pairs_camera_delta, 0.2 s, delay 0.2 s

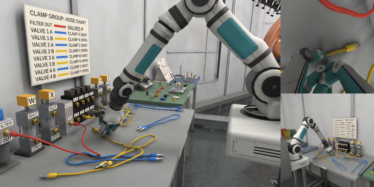R -159 173 948, -37 80 47, 38 -34 86, 22, tips 0 -15 146, -20 7 93, 16 21 146, -9 13 147, 12 4 124. Base. Camera 393, 1 -98 -22

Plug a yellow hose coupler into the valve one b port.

position x=+0 y=+0 z=+0 grip=+1 thumb thumb_x=+0 thumb_y=-1 thumb_z=+1 index index_x=+0 index_y=+0 index_z=+1 middle middle_x=+0 middle_y=+0 middle_z=+0 ring ring_x=+0 ring_y=+0 ring_z=+0 little little_x=+0 little_y=+0 little_z=+0 | base forward=+0 left=+0 turn_left=+0.0
